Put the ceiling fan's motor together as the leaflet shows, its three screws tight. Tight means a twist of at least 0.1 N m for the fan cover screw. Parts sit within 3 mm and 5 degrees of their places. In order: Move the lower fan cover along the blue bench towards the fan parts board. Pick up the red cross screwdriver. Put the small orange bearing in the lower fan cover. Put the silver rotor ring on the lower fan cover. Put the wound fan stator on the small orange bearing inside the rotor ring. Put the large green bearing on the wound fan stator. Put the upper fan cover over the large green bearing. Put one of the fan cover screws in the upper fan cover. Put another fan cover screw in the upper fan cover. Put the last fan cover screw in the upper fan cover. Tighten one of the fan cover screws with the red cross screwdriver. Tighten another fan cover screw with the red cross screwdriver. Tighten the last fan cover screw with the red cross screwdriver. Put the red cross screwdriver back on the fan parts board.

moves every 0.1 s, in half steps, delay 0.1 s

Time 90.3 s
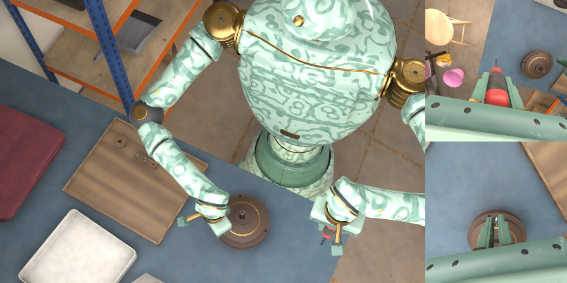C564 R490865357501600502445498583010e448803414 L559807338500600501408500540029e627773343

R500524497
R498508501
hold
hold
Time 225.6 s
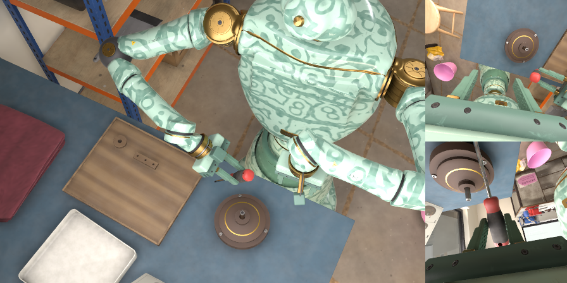C564 R499843391563572470544499590032e421792464 L547807362499600501408499539074e616760343

R409566555527504552500 L586512451499500498505e595528512
R409566552527504548500 L586512451e592532518
R413566554524502545500 L566510462
R414566559524502542500 L533506480
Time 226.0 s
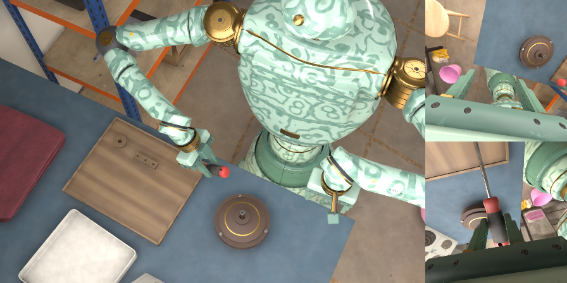C564 R483855401537591481547499588032e421789468 L563809354499600501408499539079e634765346

R415564560523504540500
R417568559522504539500
R430566554517502532500
R450562541513500523500
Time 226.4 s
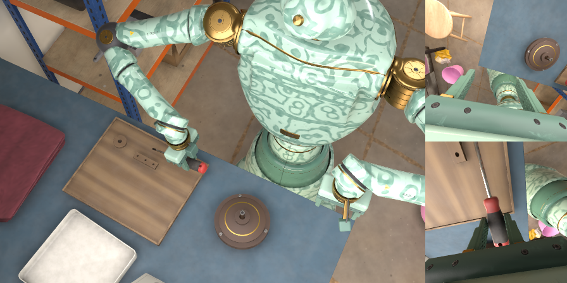C564 R465869412510599495549499587032e421790470 L565809352500600501408500539079e635766346

R471546528508500514500
R487522513505500506500
hold
hold
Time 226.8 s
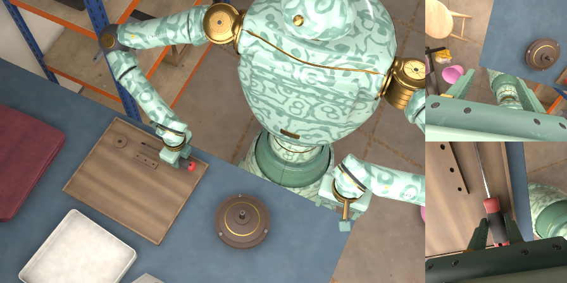C564 R460877417502600500550499587032e421792470 L565809352500600501408500539079e635765346

R503506500
R502512499
hold
R501502502
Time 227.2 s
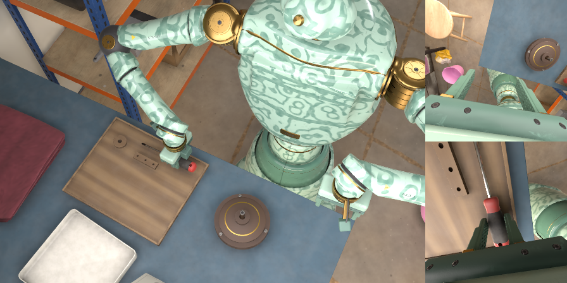C564 R460879417502600500550499587032e422793469 L565809352500600501408500539079e635766346

hold
hold
R501502502500500500515
hold
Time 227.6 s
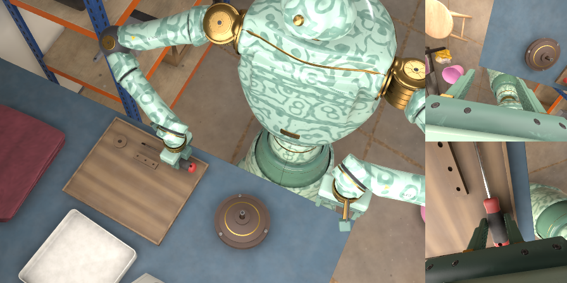C564 R460879417501600500550499587032e422793470 L565809352500600501408500539079e635766346

hold
hold
R500480500
R498446501
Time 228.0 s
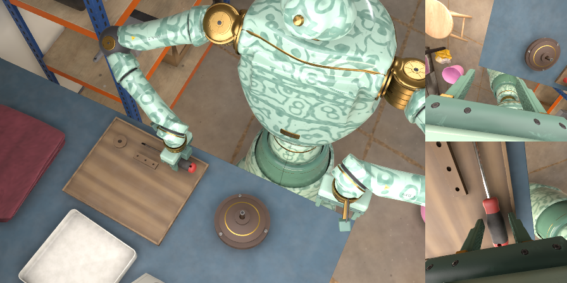C564 R460879417502600500550499587047e421793470 L565809352500600501408500539079e635766346

R496416498500500500516
R493402490
R489398483500502500531
R488400481
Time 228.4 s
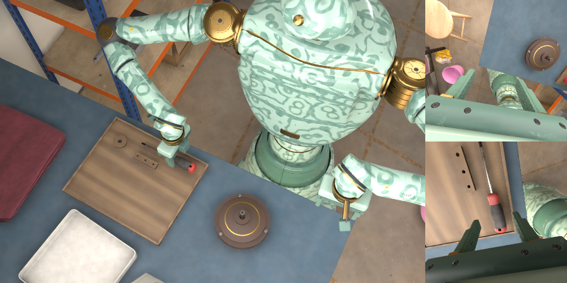C564 R459861416501600500550500587077e420785473 L565809352500600501408500539079e635766346

R491422485
R497460492
hold
hold
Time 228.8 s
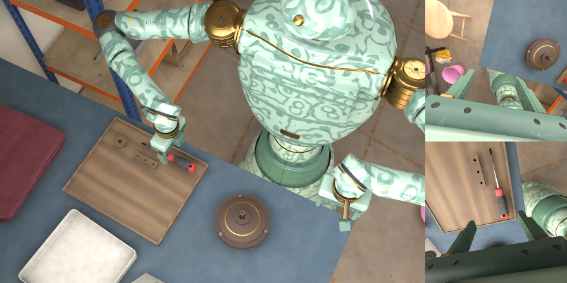C564 R458848413501600499550500586080e420782474 L565809352500600501408500539079e635766346

hold
hold
hold
hold
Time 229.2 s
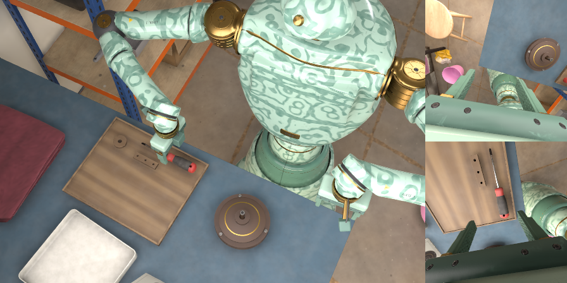C564 R458848413501600500550500586080e420782474 L565809352500600501408500539079e635766346

hold
hold
hold
hold
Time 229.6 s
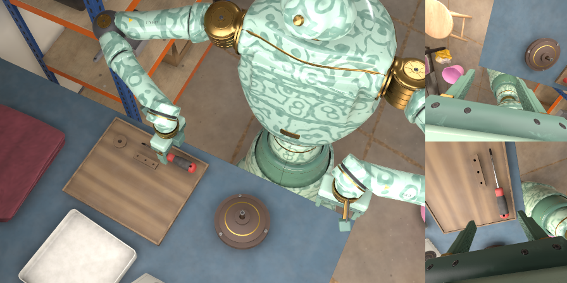C564 R458848413501600500550500586080e420782474 L565809352500600501408500539079e635766346

done
